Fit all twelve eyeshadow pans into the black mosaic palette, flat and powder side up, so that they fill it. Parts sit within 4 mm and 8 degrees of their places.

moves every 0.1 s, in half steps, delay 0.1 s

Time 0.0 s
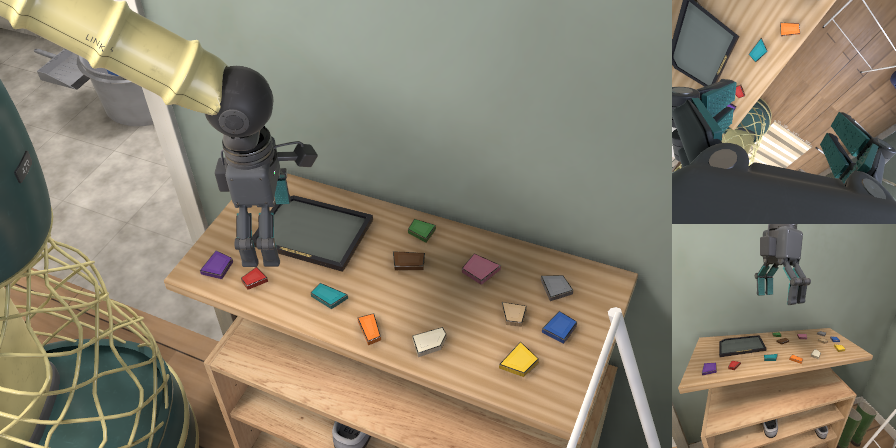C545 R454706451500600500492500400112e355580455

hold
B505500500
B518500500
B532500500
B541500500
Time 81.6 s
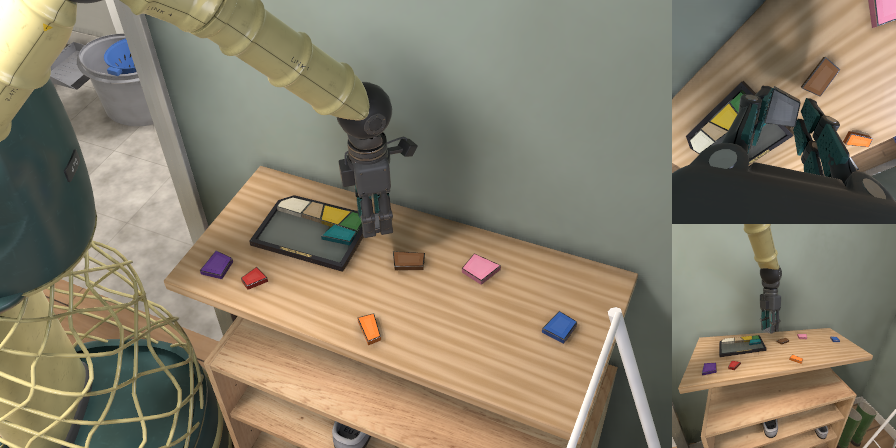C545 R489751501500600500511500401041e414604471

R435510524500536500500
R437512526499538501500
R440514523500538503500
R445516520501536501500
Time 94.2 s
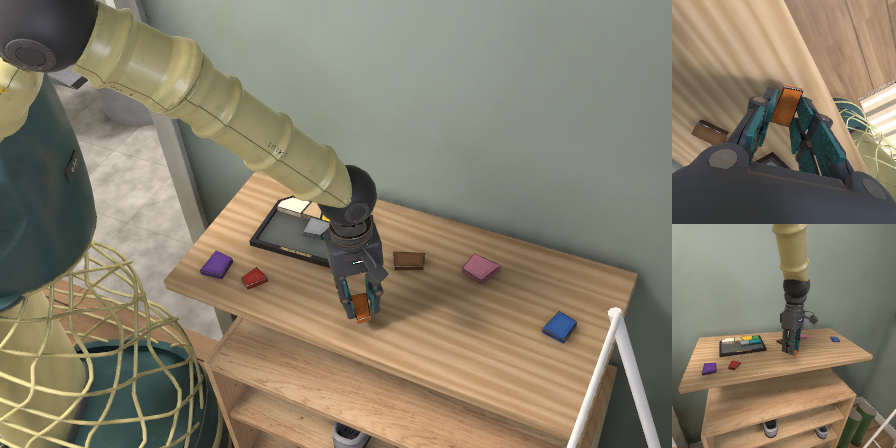C545 R482756463501600500402501482029e410604440

R453478573500520503500
R453482573501522501500
R451488577501522501500
R451494580500522500500
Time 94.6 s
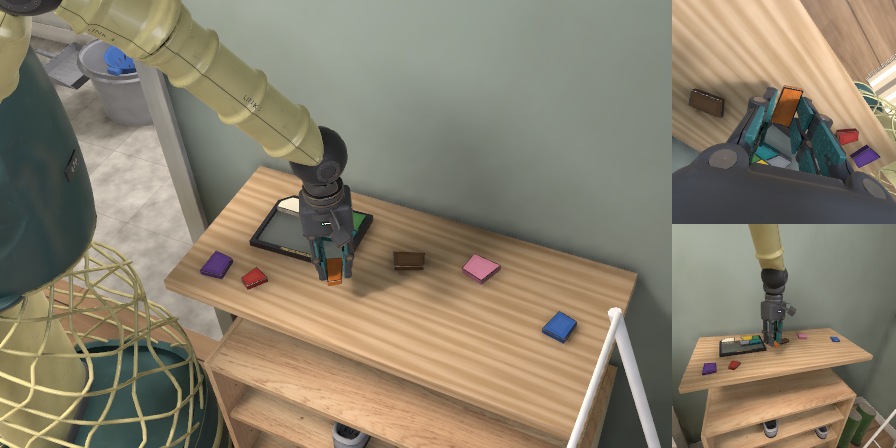C545 R472751479500600500400500498029e404596455

R453498579500522500500e480484567
R453502576501522501500
R453506573501522501500e485492555
R453510576501520501500
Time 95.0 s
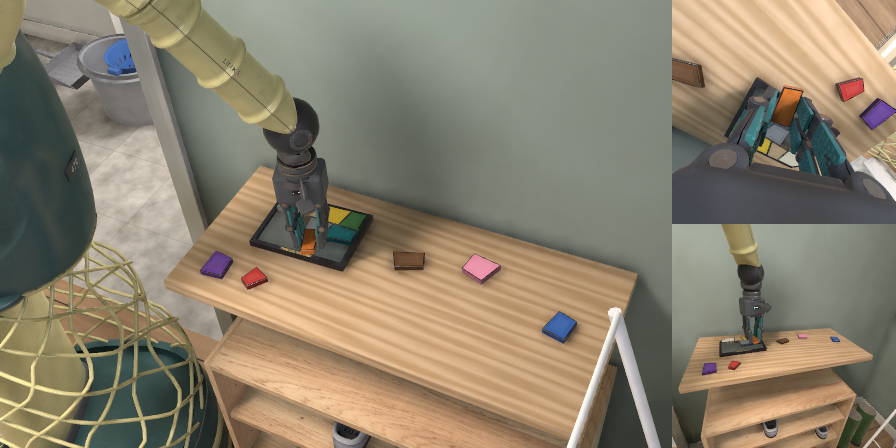C545 R462750496500600499401500515029e400592471

R451514577501520501500
R453516573500522500500
R458520566501522499500
R465524554503522500500e496508552
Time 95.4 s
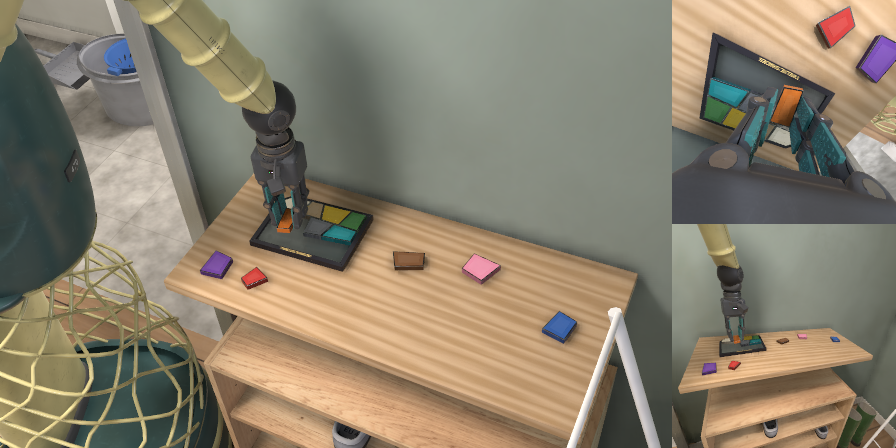C545 R451753512500600499405500531029e396591487

R477524537501518501500
R488520519500512500500
R495512510
hold
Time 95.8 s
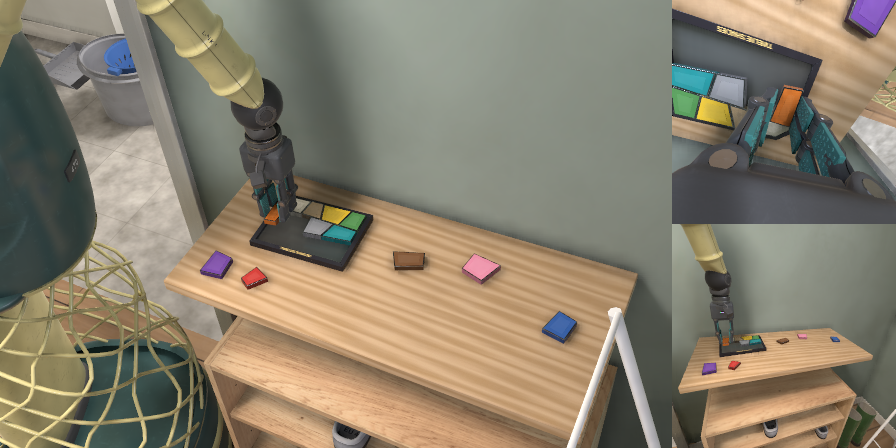C545 R446758521500600500410500543029e396593498

hold
hold
hold
hold
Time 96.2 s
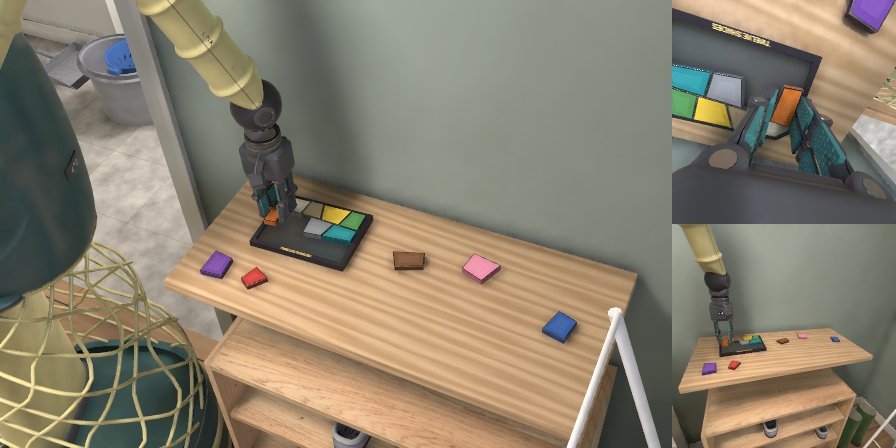C545 R446759521500600500410500544028e396594498

R497500500e508500488
R497502500
R499504501
hold
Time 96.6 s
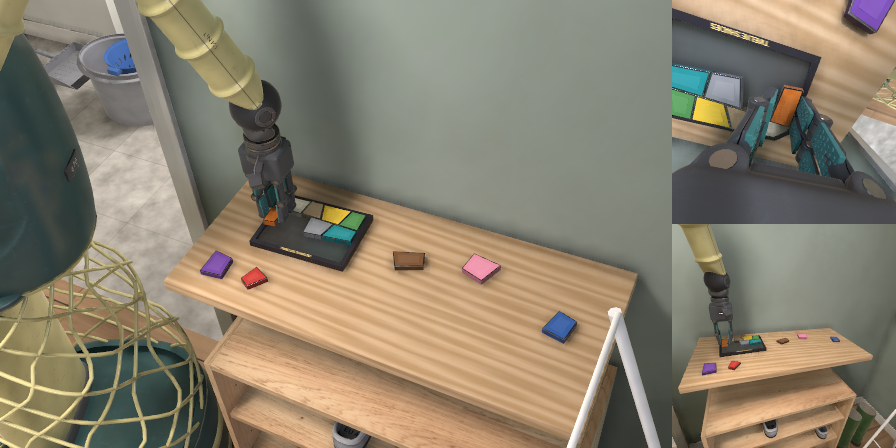C545 R446759521500600500410500543028e397594497

R499502501500498500500
R500502500
R501504499
hold
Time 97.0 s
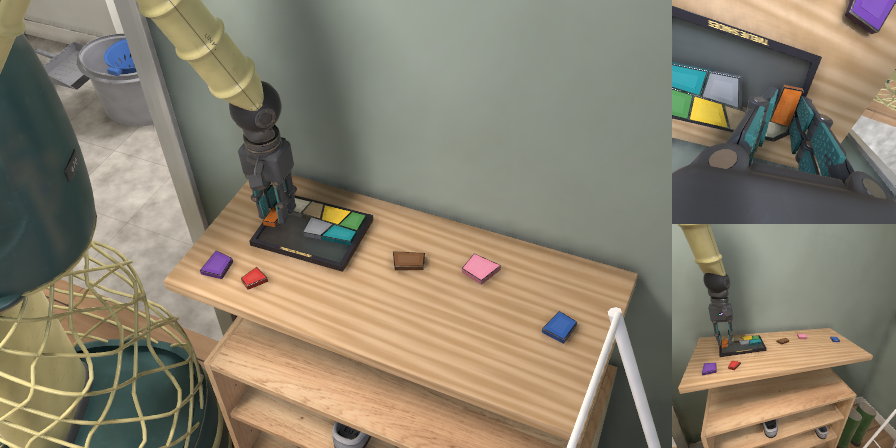C545 R445760521500600500410500543028e398594497

R499502501
R499502501
hold
R500502500
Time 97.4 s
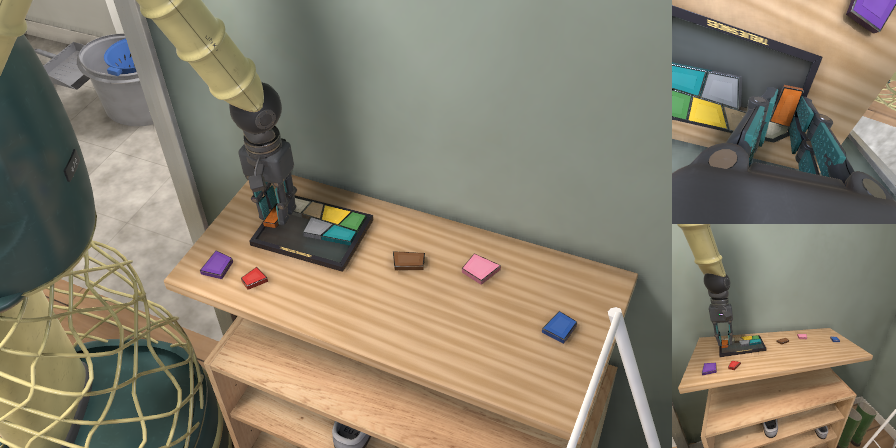C545 R445760521500600500410500543028e398594497

R500504500
hold
R500502500
R500502500
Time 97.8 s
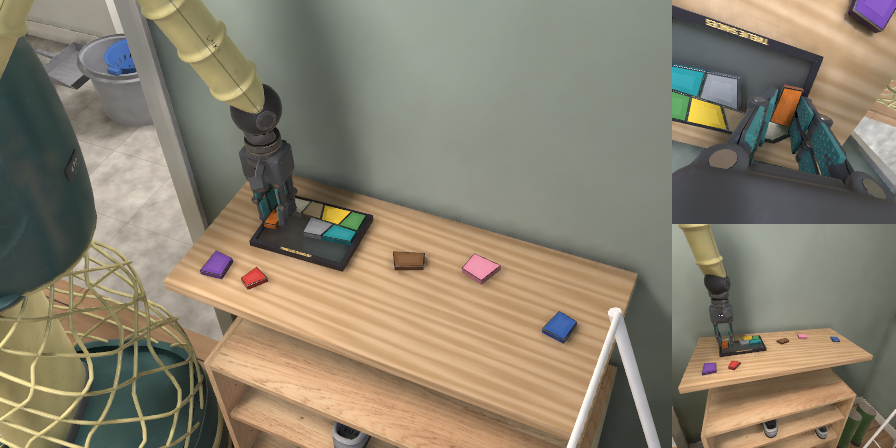C545 R446761521500600500410500543028e399595497

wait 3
R499500501
R500500503
R500500503
R500500503e505502487
